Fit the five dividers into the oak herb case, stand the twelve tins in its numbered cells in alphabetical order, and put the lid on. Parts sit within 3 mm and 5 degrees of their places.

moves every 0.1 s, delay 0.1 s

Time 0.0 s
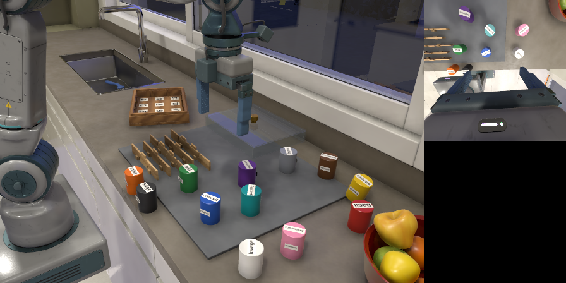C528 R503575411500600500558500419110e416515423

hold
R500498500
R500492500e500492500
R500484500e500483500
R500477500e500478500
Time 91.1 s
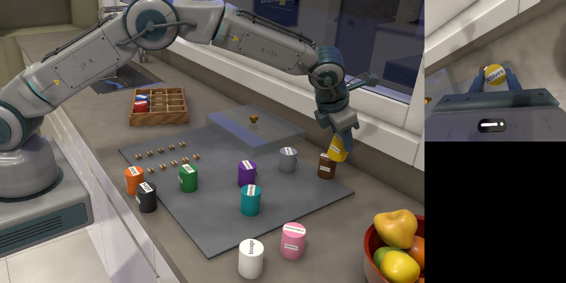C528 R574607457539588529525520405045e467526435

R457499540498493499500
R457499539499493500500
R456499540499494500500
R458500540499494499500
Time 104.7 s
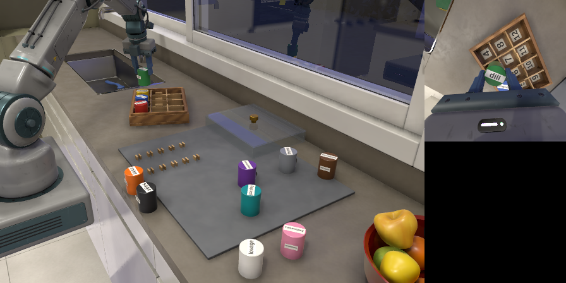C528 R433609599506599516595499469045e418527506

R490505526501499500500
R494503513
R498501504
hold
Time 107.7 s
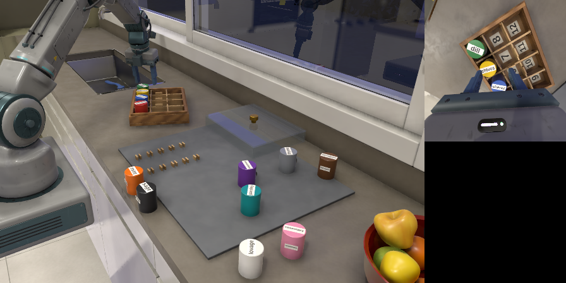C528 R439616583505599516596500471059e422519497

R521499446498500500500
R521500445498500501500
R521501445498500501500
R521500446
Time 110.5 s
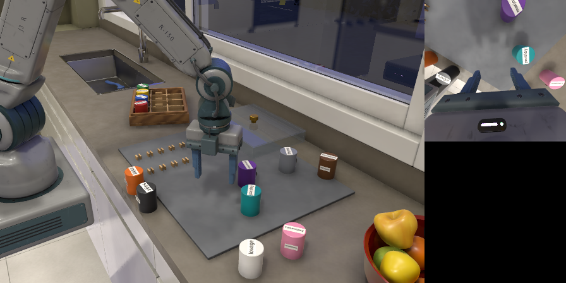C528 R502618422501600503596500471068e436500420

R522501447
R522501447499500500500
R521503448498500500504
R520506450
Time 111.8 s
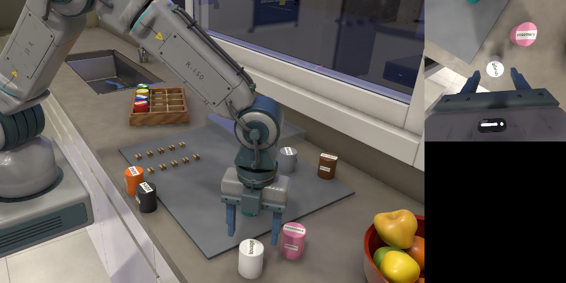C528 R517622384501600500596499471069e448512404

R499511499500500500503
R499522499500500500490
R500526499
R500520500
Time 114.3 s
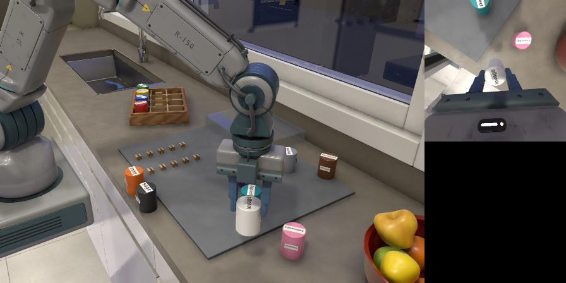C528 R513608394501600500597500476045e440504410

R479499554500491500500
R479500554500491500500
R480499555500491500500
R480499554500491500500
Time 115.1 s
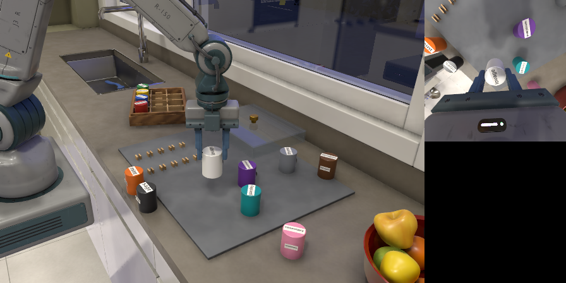C528 R496608440500600500600500503045e428495428

R479500554500491500500
R480500553501491500500
R480500553501491500500
R480500554500491500500
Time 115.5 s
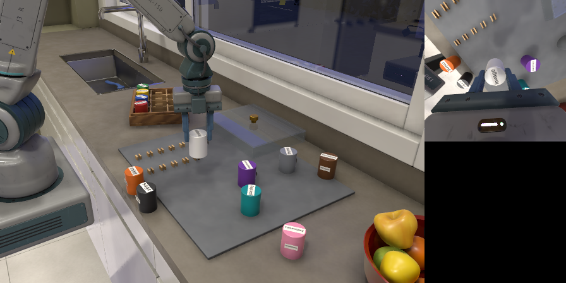C528 R488608463501600500599499517045e425494435

R481500554500491500500
R481500554500491500500
R480499554500491501500
R479500555501491501500
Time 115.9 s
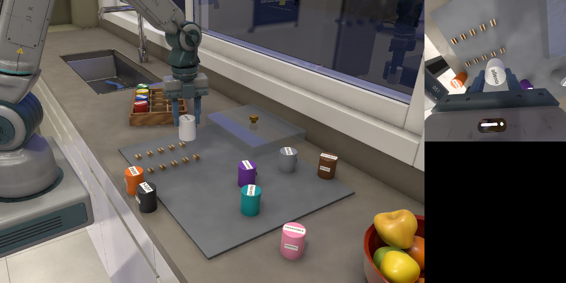C528 R479608486500600500595500530045e426495442

R479501555501491500500
R479500554500490500500
R479500554500490500500
R480500554501491500500e511510522
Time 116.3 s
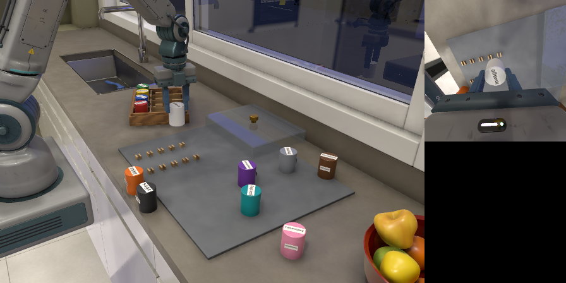C528 R470608510500600500590500543045e430498451

R480499554501491500500e511512524
R480499554500491500500e510514527
R480500554500491500500e509515530
R480501555501491500500e508517532
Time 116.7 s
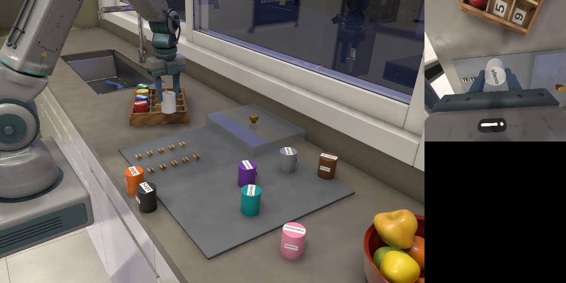C528 R462608533500600500584500555045e434504463

R480501554501491500500e506518534
R481503550500491499500e505520534
R482505546500492499500e503520532
R486507537501494500500
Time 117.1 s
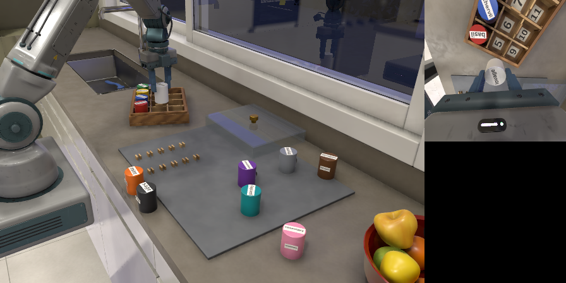C528 R454609554501600500576500565045e436512477

R490506526501496500500
R495503513
R499501504500499500500
hold
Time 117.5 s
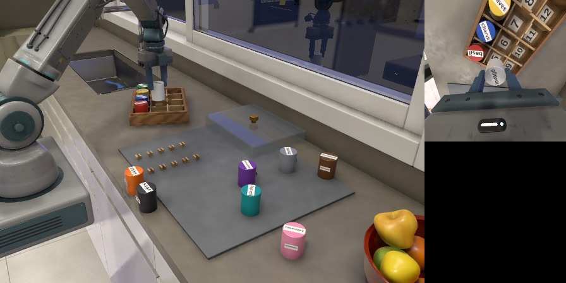C528 R451611562501600500573499568045e437516483

R500500499
hold
hold
hold
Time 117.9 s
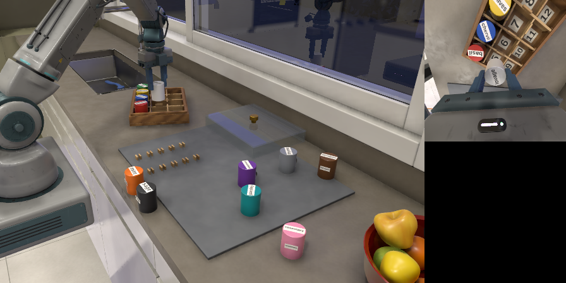C528 R451611561500600500573500568045e437516483

R500499500
hold
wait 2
R500513499
R500526500
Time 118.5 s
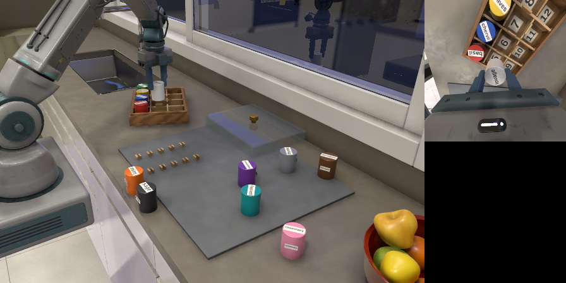C528 R451613561500600500573499568045e437516483

R500533500
R500530500
R500524499
R501518500
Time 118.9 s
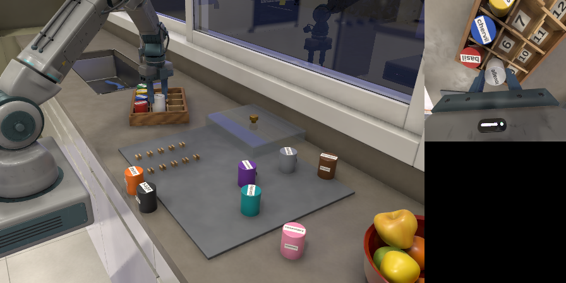C528 R451626561500600500573500568045e439521487

R501512500
R500506500
R499502500
hold
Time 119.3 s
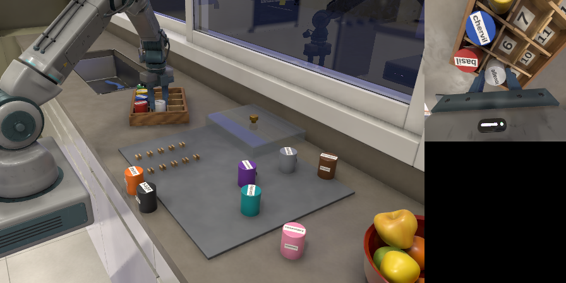C528 R451629562500600500573499568045e440523488

hold
hold
R500501500500500500514
R500501500500500500510
hold
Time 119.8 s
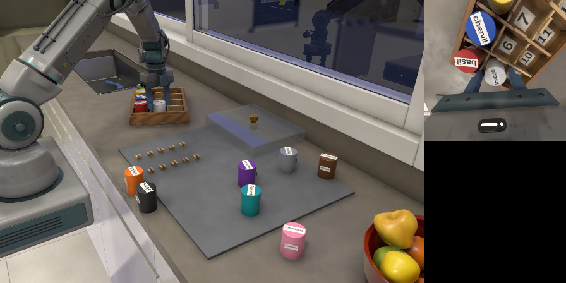C528 R451629562500600500573500568055e440523488

hold
R500490499
R501474499
R506466491501503501500
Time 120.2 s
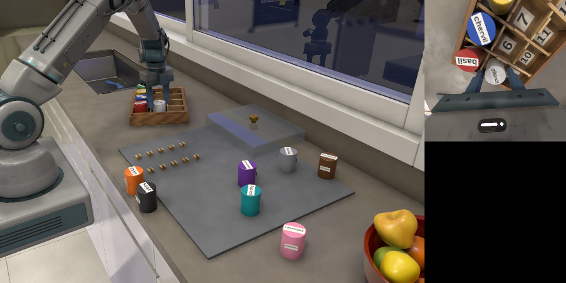C528 R451624561500600500573500568055e439521487

R515471477502507502504
R523483464503511503503
R527493458504514503500
R528498456505514503500
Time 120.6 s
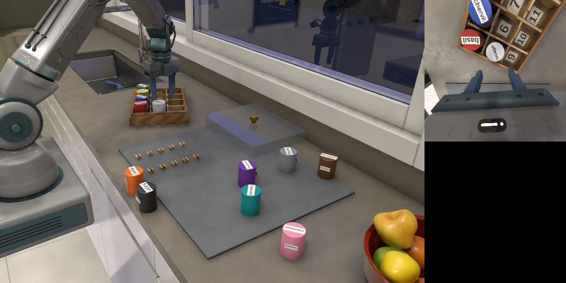C528 R459616548498600505583499556058e440512473

R529499456505514503500
R529499456504514503503
R529499456504514503500
R529500456505514502500
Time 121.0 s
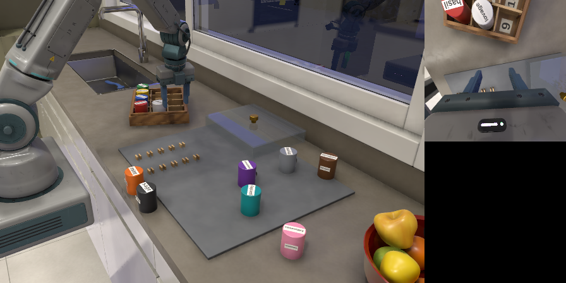C528 R472616530495599513593500538061e442507458

R529500456505515501500
R529499456505515502503
R530499456505514502500
R530500455505514501500
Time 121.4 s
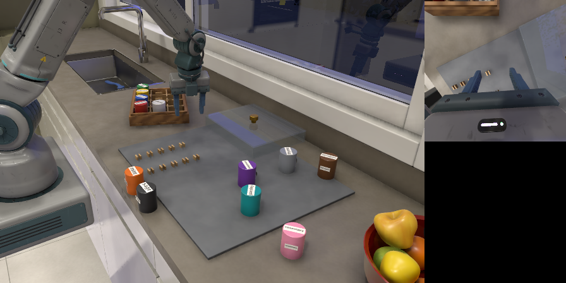C528 R484616511496598521599500517064e442504445

R531500456505514500500
R530500456505514500503
R531500456505514500500
R531499456505514500500
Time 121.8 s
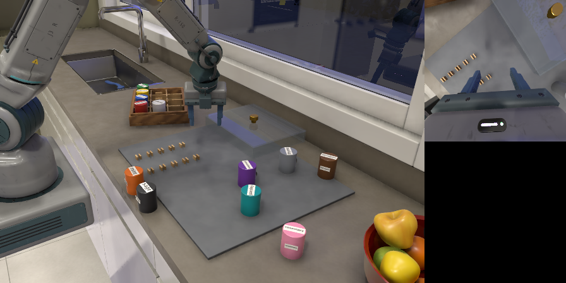C528 R497616492501596529600500496067e443503433

R531499456505514500500
R531500455505514499500
R531502455505515499500
R530503457505514499503
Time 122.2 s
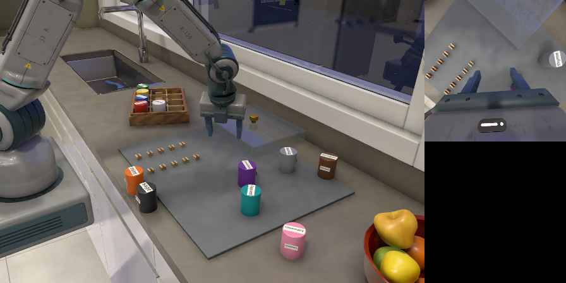C528 R510616473509593535597500475067e444505421

R529505461505513498500
R524507467504511498500
R518508474502508499500
R511506484501505499500
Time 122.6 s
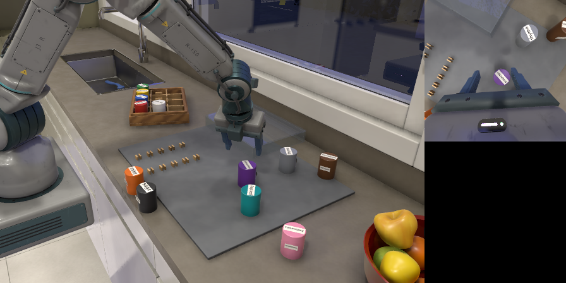C528 R520618458517591539592500460070e447509413

R505503494
R500501499
hold
hold
hold
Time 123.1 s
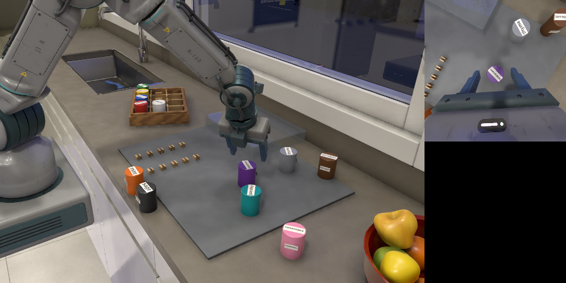C528 R522619457518590539591500458070e448509412

hold
R500500501
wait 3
R500512500500500500503
R499524499500500500489
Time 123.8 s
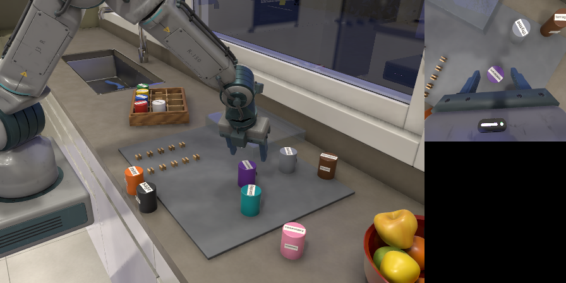C528 R522621457518590539591499458073e449510412

R499526499
R500520500
R500511501
R500504500
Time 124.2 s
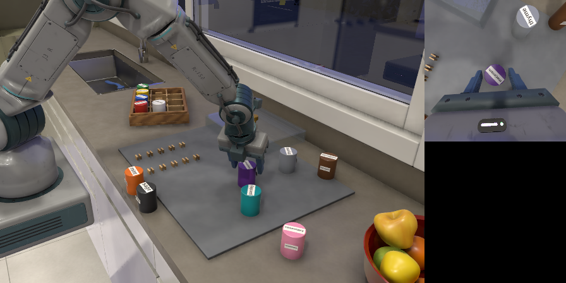C528 R521630457518590539591500458059e453515410

hold
R499499500500500500476
hold
R500500500
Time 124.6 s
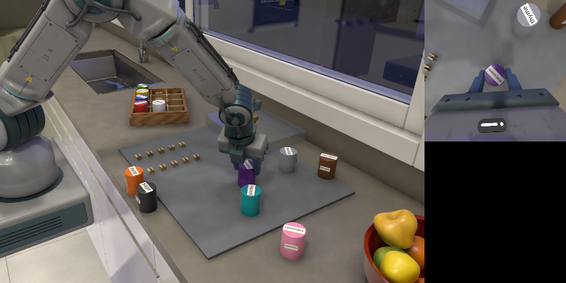C528 R521630457518590539591500458045e453515410

hold
R500498500
R500489500
R500479500
R500471500
R500470500
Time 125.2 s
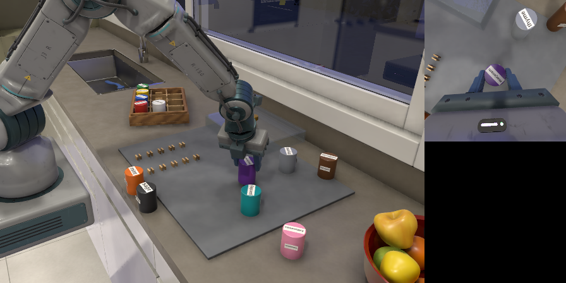C528 R521624457518591539591500458045e449511411

R500480500
hold
hold
hold
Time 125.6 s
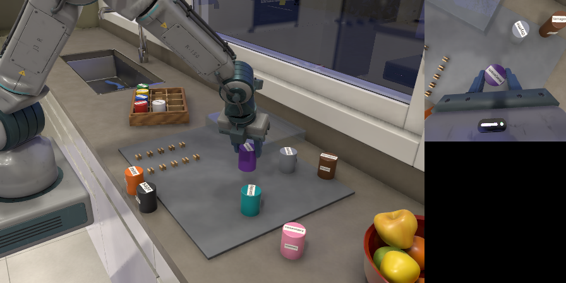C528 R521617457518590539591500458045e446508412

R495485507
R490471516500501500500
R481474531500502500500
R475487543500503500500
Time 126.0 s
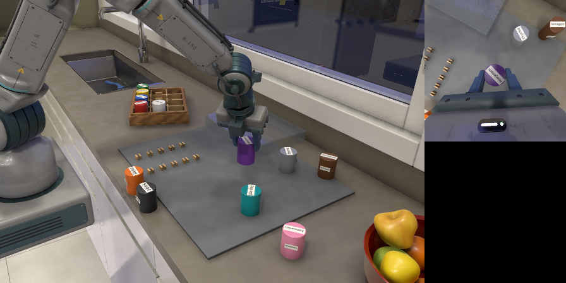C528 R519609461519590538590500457045e440503417

R472496548500503500500
R471498548500503500500
R470499548500503500500
R470500549500503501500
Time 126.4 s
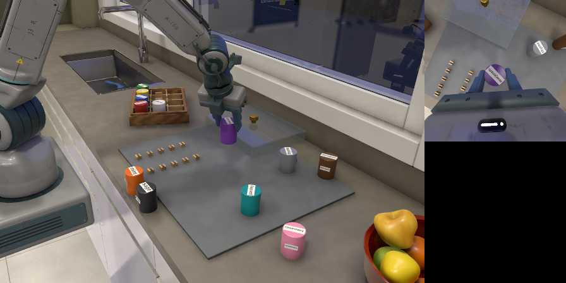C528 R507607481520590537588499453045e434498428

R471500549500503501500
R471500549499503501500
R471500548
R471500548498502501500
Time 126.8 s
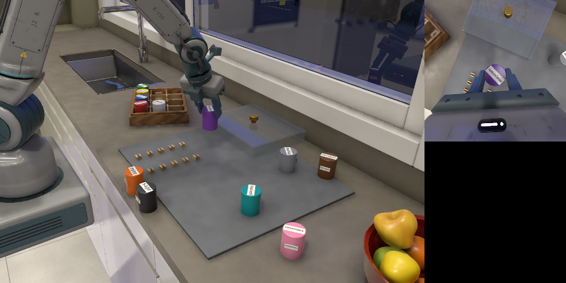C528 R494608502521591536586500449045e430496441

R471501548498503501500
R471500548498503501500
R470500548499503501500
R471499548500503500500
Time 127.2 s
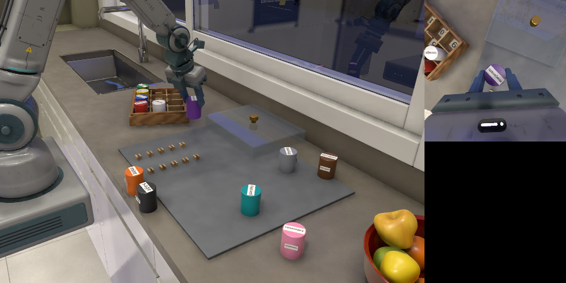C528 R482608523521592532584500446045e425497455

R470500548501503499500
R470500549501503499500
R471500549501503499500
R472499550502503499500
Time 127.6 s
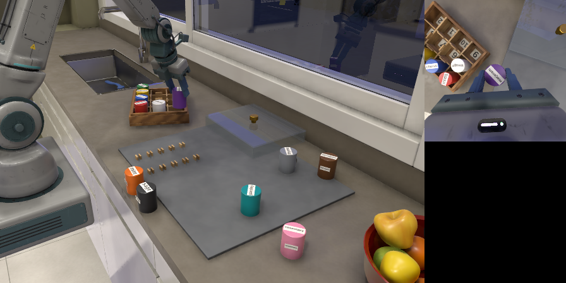C528 R469608544523592532582500442045e419499469

R472500550502503499500
R472500549502503499500
R472502546502503499500
R474504542501503499500
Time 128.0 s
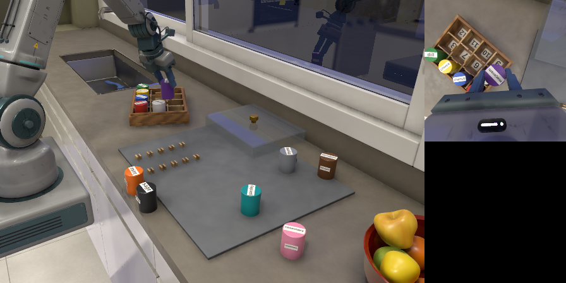C528 R458608565526591533579500439045e412504482

R480506532501502499500
R486506523
R493503511
hold
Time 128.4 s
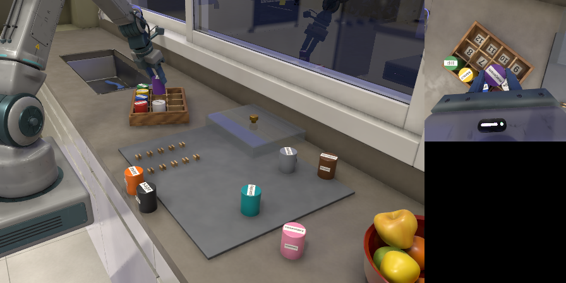C528 R450610578527590533577500437045e408508490

R500500500
hold
R500500500500501500500
hold
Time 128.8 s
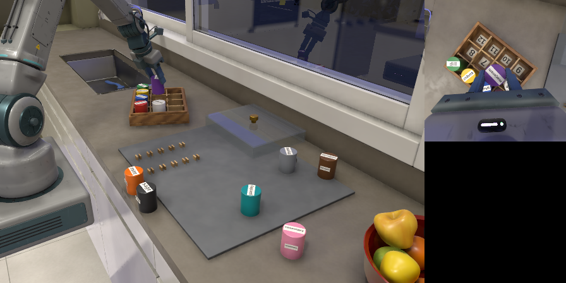C528 R450611578528590533577500436045e408508490

R500507499
R500520499
R500530500
R500532500
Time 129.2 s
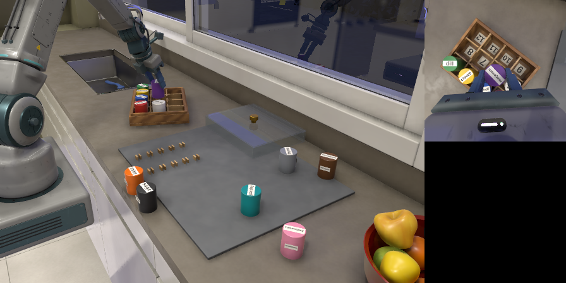C528 R450618578528590533577500436045e408511493

R500527500
R500521500
R500514500
R500509499
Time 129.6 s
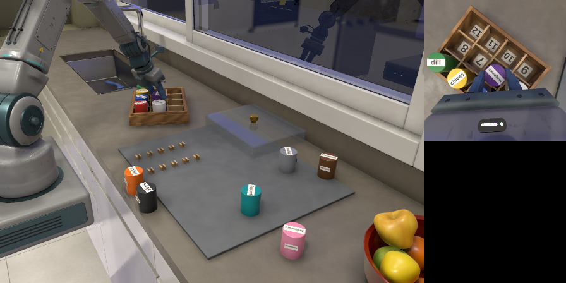C528 R450628578528590533577500436045e408516498

R500504499
hold
R500501500
hold
hold
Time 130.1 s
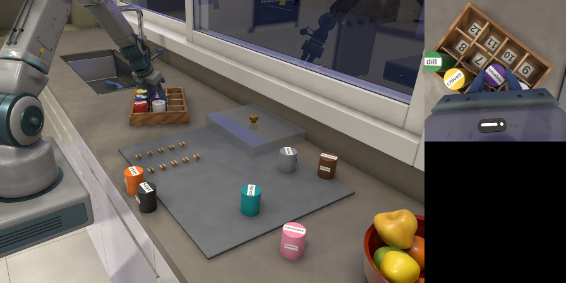C528 R450629578528590533577500436045e408516499

R500501500500500500515
R500501500500500500510
hold
hold
R500490499
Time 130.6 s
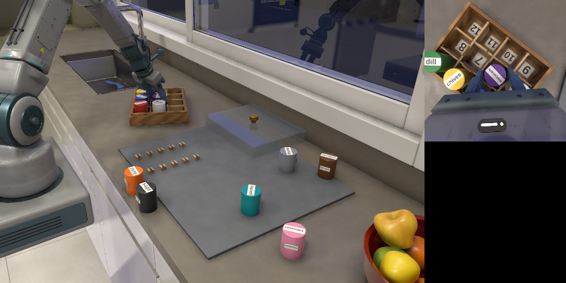C528 R450629578528590533577500436055e408516499

R500473498
R500465487498501502500
R500473467495503504500
R500486451494504506503
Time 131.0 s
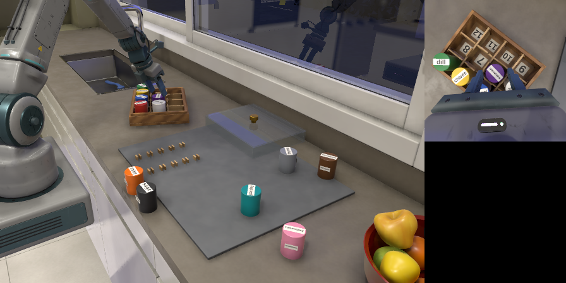C528 R449618574527591531576500435055e408509490

R500495444493505506500
R500499441492505507503
R500501441492505507500
R501501440493505507500
